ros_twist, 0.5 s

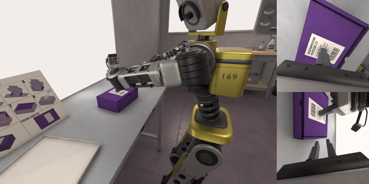R 453 -175 147, 77 30 -57, 52 22 82, 23. L 522 -46 89, 0 -5 -100, -99 -13 1, 0. Base. Camera 10 643 438, 42 -82 -40, -90 -44 -3

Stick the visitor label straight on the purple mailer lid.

right_twist: {linear: {x: 0.041, y: -0.115, z: 0.070}, angular: {x: -0.24, y: 0.65, z: 0.01}}
right_gripper: {position: 0.028}
left_twist: {linear: {x: -0.051, y: 0.003, z: 0.029}, angular: {x: 0.00, y: 0.00, z: 0.00}}
left_gripper: {position: 0.000}
cmd_vel: {linear: {x: 0.000, y: 0.000}, angular: {z: 0.000}}
